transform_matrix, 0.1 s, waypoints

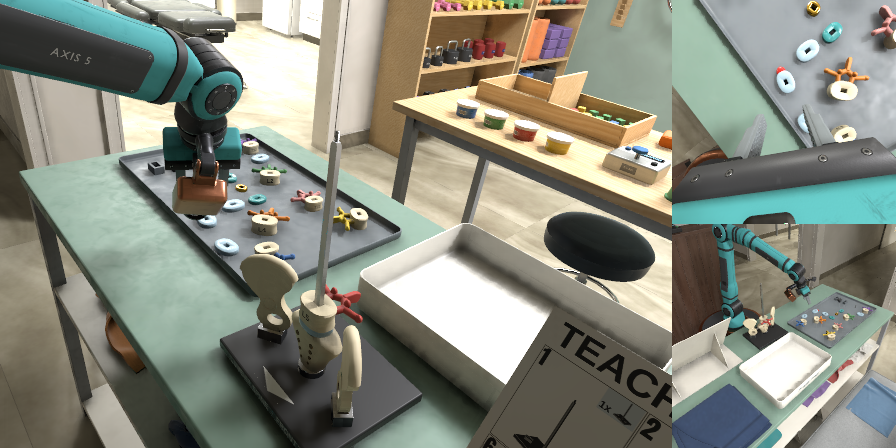R 639 249 868, 12 36 -93, 93 -36 -1, 52. Camera 337 -446 1268, 56 65 -52, 79 -60 10
matrix: 0.335 0.934 0.125 0.639 0.863 -0.357 0.357 0.249 0.378 -0.012 -0.926 0.868; gripper: 0.052

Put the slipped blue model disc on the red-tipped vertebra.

matrix: 0.176 0.982 0.066 0.662 0.905 -0.187 0.382 0.296 0.387 -0.007 -0.922 0.823
